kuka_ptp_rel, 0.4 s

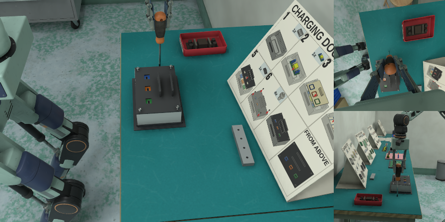R joints 35 46 71 105 -48 66 -46, 485 121 175, 0 0 -100, 99 16 0, 31. Torso joints 356. Base. Camera 435 -707 687, 6 67 -74, 100 -8 0

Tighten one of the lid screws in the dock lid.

PTP_REL {A1 2.36, A2 -3.90, A3 5.62, A4 -4.80, A5 5.15, A6 7.96, A7 -2.86}
GRIP(0.2)
